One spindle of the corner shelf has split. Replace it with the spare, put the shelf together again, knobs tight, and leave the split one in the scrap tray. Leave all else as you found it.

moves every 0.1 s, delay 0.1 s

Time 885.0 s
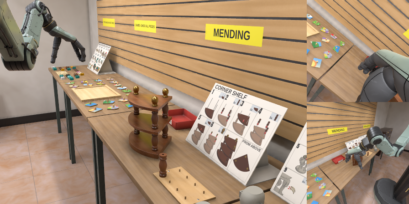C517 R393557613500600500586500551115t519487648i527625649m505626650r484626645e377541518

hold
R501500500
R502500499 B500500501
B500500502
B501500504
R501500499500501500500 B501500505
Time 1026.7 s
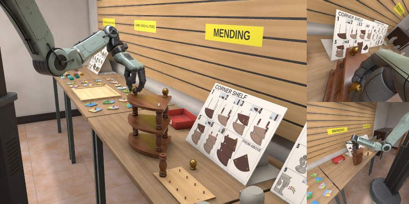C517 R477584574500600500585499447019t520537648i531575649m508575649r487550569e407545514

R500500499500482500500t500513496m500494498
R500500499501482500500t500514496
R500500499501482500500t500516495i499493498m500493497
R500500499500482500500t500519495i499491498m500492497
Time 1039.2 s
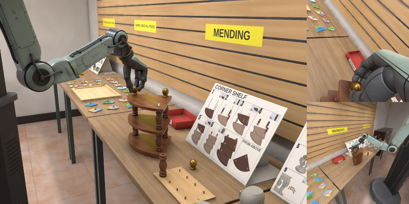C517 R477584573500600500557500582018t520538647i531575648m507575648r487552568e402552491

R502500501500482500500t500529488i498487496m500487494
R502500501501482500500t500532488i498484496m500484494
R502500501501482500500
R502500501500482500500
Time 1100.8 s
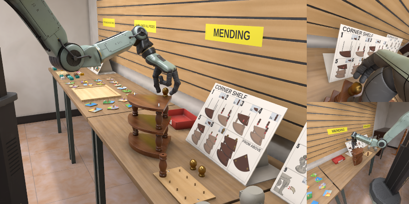C517 R512584566501600501588500453045t520524648i531588650m508588650r486549580e422540514

R500499500499536501500
R499500501499535501500
R499500501499532501500
R500499500499529501500
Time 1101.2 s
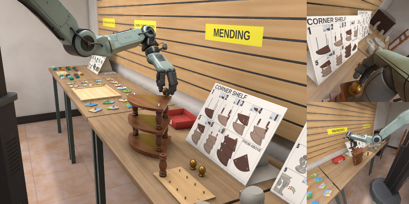C517 R512585566501600501551500414045t520524648i531588650m508588650r486549580e432529526

R500499500499527501500
R500499499499523501500
R500499499500519501500
R500499499500511500500
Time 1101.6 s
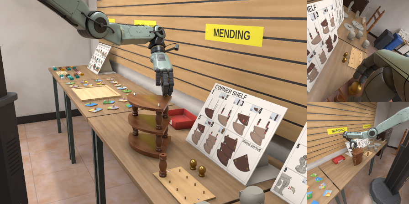C517 R512584566500600499515499401045t520524648i531588650m508588650r486549580e442514535

hold
hold
hold
hold
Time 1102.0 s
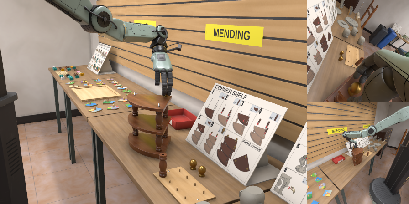C517 R512584566500600499509499400045t520524648i531588650m508588650r486549580e445509537

hold
Rt500503500i500497500m500497500
Rt500506500i500493500m500493500
Rt500509500i500490500m500490500
Rt500511500i500490500m500490500
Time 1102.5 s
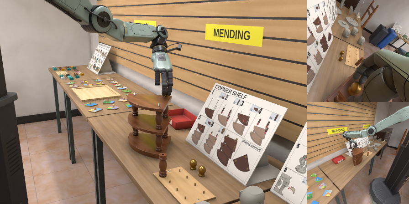C517 R512584566500600499509499400040t520527648i531585650m508585650r486549580e445509537

Rt500510498i499495499m500495498r500500499
Rt500498500i500499500m500499500r501500500
Rt500500499i500499500m500499500
Rt501518495i499491497m500491497r500500498
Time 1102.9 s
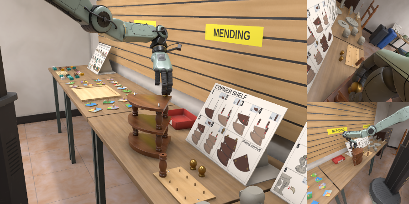C517 R512584566500600499509499400024t520534648i530577650m508577649r486549579e445509537

Rt504537486i498481493m499482492r500500496
Rt506546478i497477491m499478489
Rt505543481i497480493m499481491r500500496
Rt504539483i496481493m499482492r500500497
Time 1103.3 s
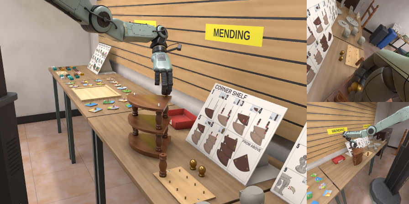C517 R512584566500600499509499400018t520537647i531574649m508574649r487549576e445509537

Rt504534486i497483494m498484493r500500497
Rt503528489i498486495m499487494r500501497
Rt502521493i498490497m500491496r500501497
R500500500500498500500t501514496i498494498m501495498r500501497
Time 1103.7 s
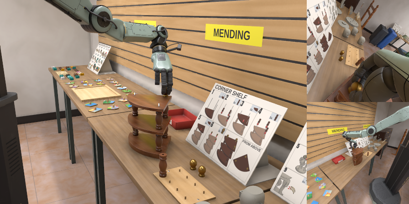C517 R512584566500600500509499400018t520537648i531574649m507574649r487549572e445509537

R500500500500495500500t501511497i498495499m500496499r500501497
R500500500500490500500t501510498
R500500500500485500500t501511497m500495498r499501498
R500500500500483500500t501514496i499493498m500494498r499501499
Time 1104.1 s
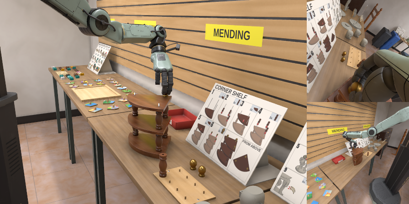C517 R512584566500600499517499401020t520536648i530575650m507575649r487550568e443513535

R500500499500482500500
R500500499500482500500t501515496i499492498r500501500
R500500499500482500500
R500500499500482500500
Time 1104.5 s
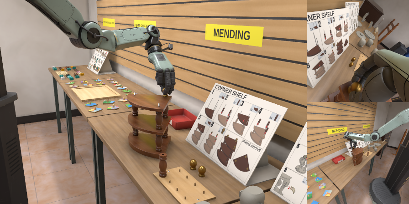C517 R512584566500600499543500410020t520536648i531575650m507574649r486551567e436524530

R499500499500482499500i499493498
R500500499500482499500t501514496i499494498
R500500499500482500500t501513496m500495498
R500500499501482500500m500496498
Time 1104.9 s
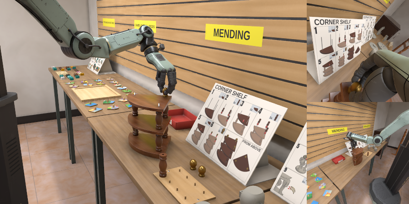C517 R512584566500600499567499425020t520536648i531574650m507574649r486552567e429532524

R500500500501483500500t500512497
R500500500500483500500t500514496m500495498
R500500500500482500500t501516496i499493498m500494498
R500500499500482500500
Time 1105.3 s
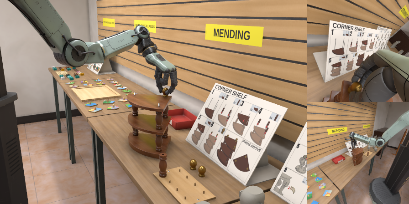C517 R512584566500600500584500446020t520536648i531574650m507574649r486552567e425538517

R500500499501482500500t501516495
R500500499501482500500t501515496
R500500500500482500500t500514496m500495498
R500500500500483500500
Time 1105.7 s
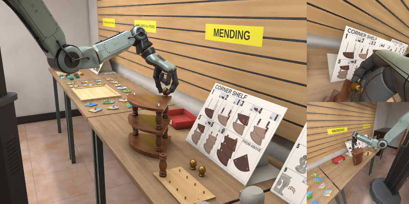C517 R512584566500600500596500472019t520536648i531575650m507574649r486552567e421542511

R500500499501483500500t500512496i498494498m500496498
R500500499501482500500t500512497
R500500500500482500500
R500499499500482500500t501515496i499492498m500494498
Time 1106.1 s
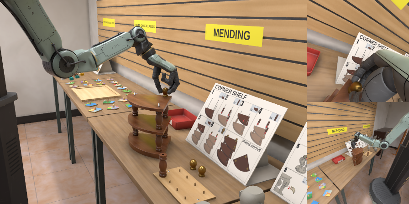C517 R512584566500600500600500500020t520536648i530575650m507575649r486552567e418545506

R500500499501482500500t501517495i499492497
R500500500501482500500
R500500500500482500500t500515496
R500500499500482500500
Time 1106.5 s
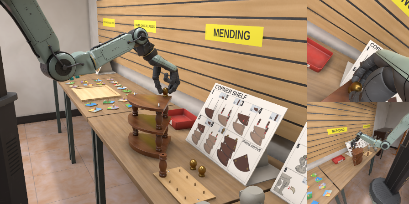C517 R512584566500600500596500527019t520537648i531575650m507575649r486552567e418546501

R500500499501483500500t501516495
R500500500501483500500
R501500500500482500500
R501500500500482500500t501517495i498491498m500493498
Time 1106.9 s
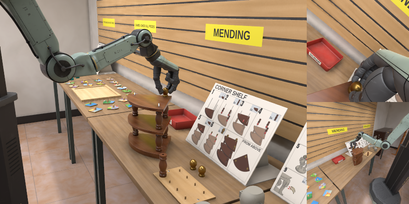C517 R512584566501600500585499552019t520537648i531575649m507575649r486552567e419547499

R501500500500482501500m500493497
R501500500500482501500
R501500500501482500500t500516495i499491497
R501500500500482500500t500515495i499492497m501495498
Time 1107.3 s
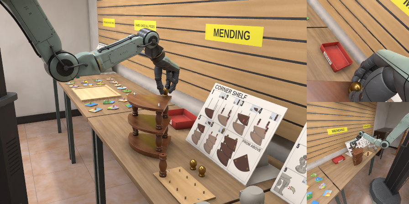C517 R512584566500600500567500574019t520537648i530575650m507574649r486552567e422545498

R501500500500483501500t500514496
R501499500500483501500i499493498
R501499500500482500500t500517495i499492498m500494498
R500499500500482500500t500518495
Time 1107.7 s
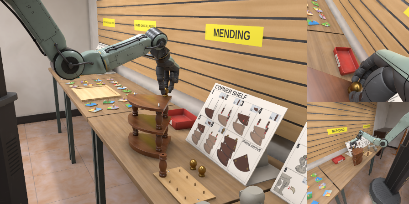C517 R512584566500600500544500590020t520536648i531575649m508575649r486552567e428543498

R500500500500482501500
R501500500500482501500t500516495
R501500500500482500500t501515496
R500500500500482500500t500513496i498493498m500495498
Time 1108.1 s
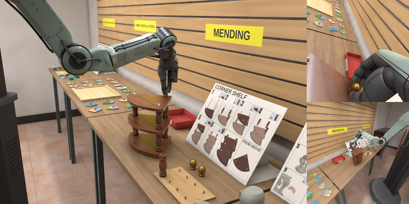C517 R512584566500600501517499598019t520537648i531575650m508575649r486552567e434539499

R500500500500482501500t500512496
R500500500500483501500t500512497i498494498
R500499500499483500500
R500499500499482500500t501515496i499492498m500494498
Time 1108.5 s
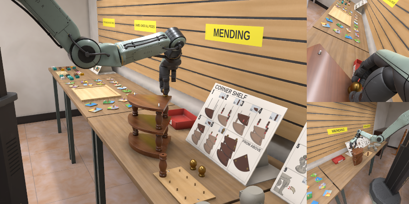C517 R512584566500600501490499599020t520536648i531575650m508575649r486552567e442534501

R500499500500482501500
R500500500500482501500
R500500500500482500500t501514496i498493498
R500500500500482500500t501512497m499495498
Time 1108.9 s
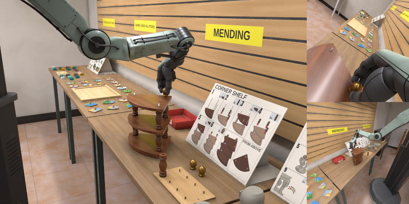C517 R512584566500600501463499593020t519537648i531575650m509575650r486552567e450527504

R500500500499482500500t501511497i498494498
R500500501499483500500i499494498
R501500501500483500500
R500500500500484500500t501512496
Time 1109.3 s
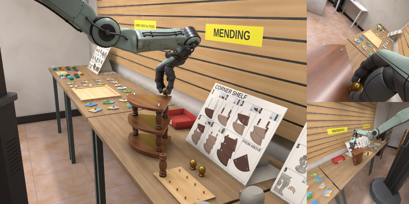C517 R512584566500600500438500579020t519536648i530575650m508575649r486552567e458517509

R500500500500487500500t501514496i499493498m500495498
R500499500499492500500i499492498m500494498
R500498500t502517495i498491497m500493497
R499497500500499500500m500492497
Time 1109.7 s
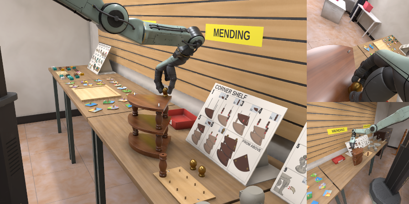C517 R512584566500600500424500565019t519537648i531575650m508575649r486552567e464507513

hold
R500499500
hold
Rt502518494i499490497
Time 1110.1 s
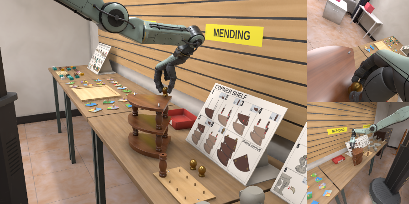C517 R512583566500600500424500564019t519537648i530575650m508575649r486552567e464507514

R500498500
R500496500
R499495500
R499494500
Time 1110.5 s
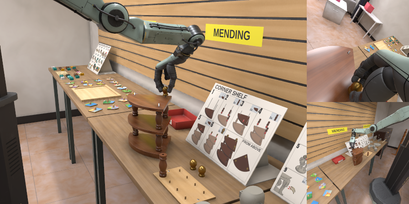C517 R512582566500600500424500565019t519537648i531575650m508575649r486552567e463507513

R500494500500502500500
R501494499500505500500
R501493497500509500500
R501492495500514500500
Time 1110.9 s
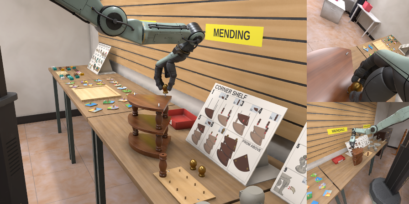C517 R512580566500600500426500567019t519537648i531575650m508575649r486552567e462510512

R501491494500516500500
R501490493500516500500
R502491492500517500500
R503493491500517500500
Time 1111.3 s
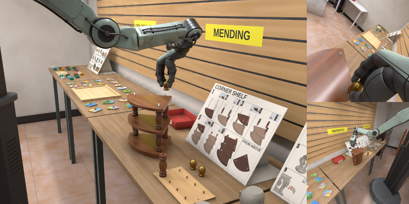C517 R513576563500600500443500582019t519537648i531575650m508575649r486552567e456520507

R504495487500517500500
R505496484500516500500t503517495
R507498482500516500500
R508499481500517500500
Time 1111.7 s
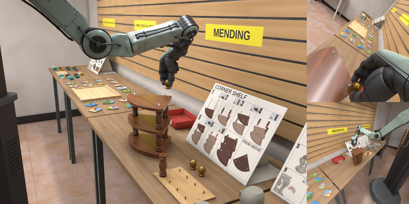C517 R515573558500600500467500594019t519537648i531575650m508575649r486552567e450528501

R508499480500517500500
R507500480500516500500
R507500481500516500500
R508499481500517500500
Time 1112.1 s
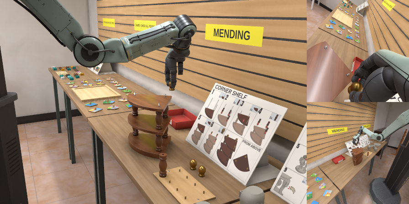C517 R518573549500600500493500600019t520537648i531575650m508575649r486552567e446533494

R507498481500517500500
R507499480500516500500
R507499480500516500500
R507499480500517499500
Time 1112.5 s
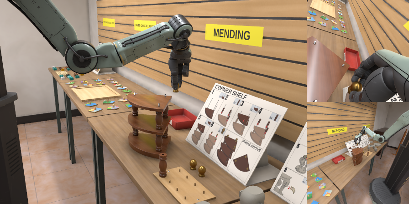C517 R522572540499600501519499598019t520537648i531575650m508575649r486552567e441537490

R506499480499516499500
R507499480499516500500
R508499480500517500500
R508499481500517500500
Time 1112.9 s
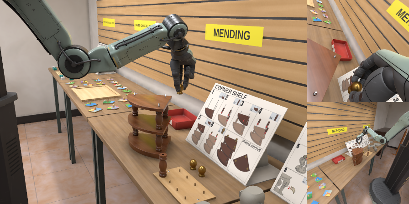C517 R525572531500600501543500590019t520537648i531575650m508575649r486552567e436541486

R507499481499516500500
R507498481499516500500
R507499481500516500500
R507499481500517499500
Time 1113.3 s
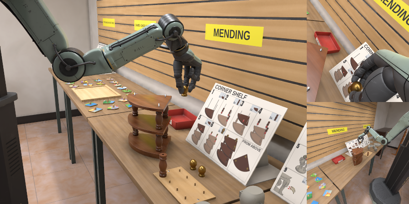C517 R529572523500600500565500576019t520537648i531575650m508575649r486552567e433543484

R508499479499517499500
R509501477499516500500
R510505473500516500500
R513509468500516500500
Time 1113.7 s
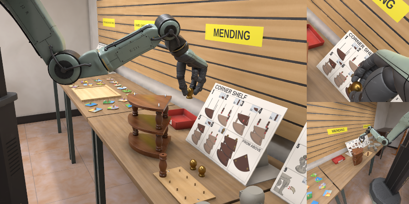C517 R533572513500600500582500557019t520537648i531575650m508575649r486552567e431544482

R515511463499516500500
R517512462499515499500
R518515462500515499500
R518518464500515500500
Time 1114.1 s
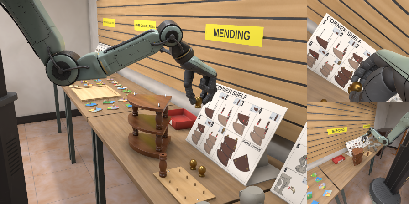C517 R540576498500600501594500535019t520537648i531575650m508575649r486552567e431544478

R516523467499513500500
R513530473499510499500
R509537482499506499500
R504543492
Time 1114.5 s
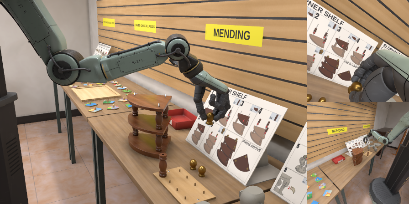C517 R547587483500600501599500516019t520537648i531575650m508575649r486552567e433543475

R501545499
R500545501
R501545500
R501545499500500499500
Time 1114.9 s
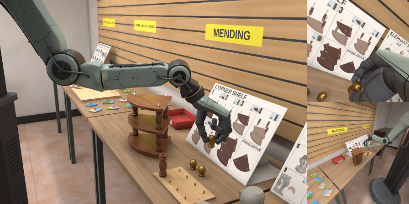C517 R548607481499600500599501514019t520537648i531575650m508575649r486552567e434543474

R501544498
R501540499
R501536499
R500530500
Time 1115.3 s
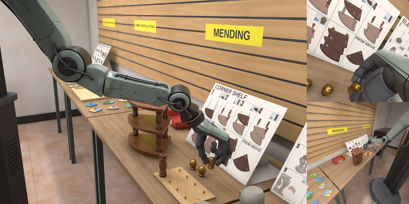C517 R549626480499600500599500513019t520537648i531575650m508575649r486552567e439540474

R500524500
R500516500
R500510500
R500506500
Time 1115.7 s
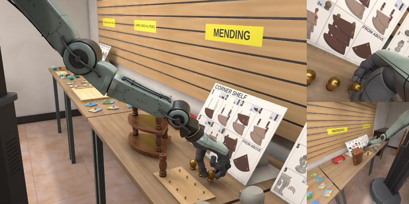C517 R549637480500600500599500514019t520537648i531575650m508575649r486552567e447534473

R500504501
R500502501
hold
R499501500
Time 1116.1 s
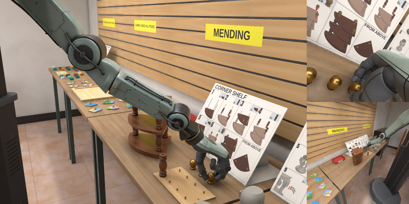C517 R549639480500600500599500514019t520537648i531575650m508575649r486552567e450531473

hold
hold
Rt502509498i498494498m500496499
Rt500501500i500499500m500499500
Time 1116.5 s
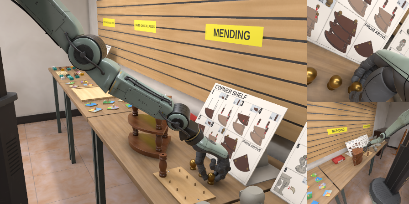C517 R549639480500600500599500514019t520537648i531575650m508575649r486552567e451531473

Rt500499500i500501500m500501500
hold
Rt500500499i500501500m500501500
Rt500499500i500501500m500501500
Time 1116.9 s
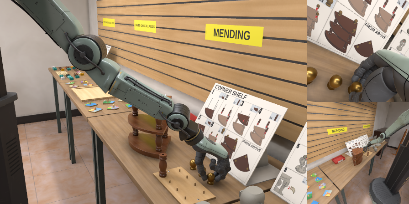C517 R549639480500600500599500514023t520535648i531576650m508576650r486552567e450531473

Rt500496500i500505500m500505500
Rt500490501i499511500m500511500r500498505
Rt500490501i499511500m500512500r501497508
Ri500507500m500507500r501497508
Ri500502500r500499506
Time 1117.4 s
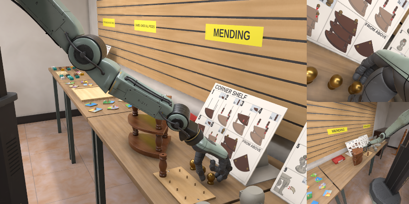C517 R549640480500600500599500514041t520527648i531586650m508586650r486550572e451531473

Rr500500504
Rr500500503
hold
hold
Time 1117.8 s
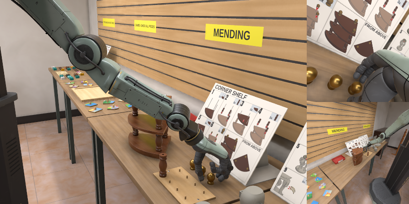C517 R549639480500600500599500514046t520524649i531588650m508589650r487549579e451531473

R500492500
R500484501
R499478501
R499473500
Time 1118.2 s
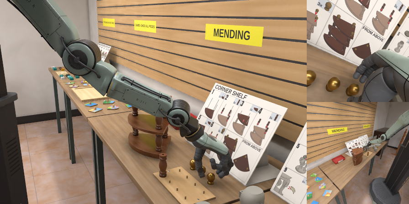C517 R549635480500600500599500514046t520524649i531588650m508589650r487548579e446535474

R498472500
R498468500
R498462501500501500500
R497457501500502500500
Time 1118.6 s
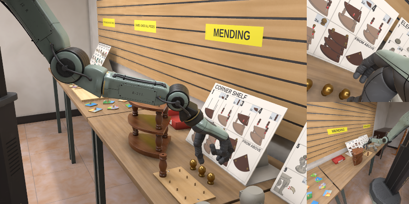C517 R549621480501600500599499513046t520524649i531588650m508589650r487548579e437541474

R495455500500502501500
R495455499500502501500
R495457499500502501500
R496458499
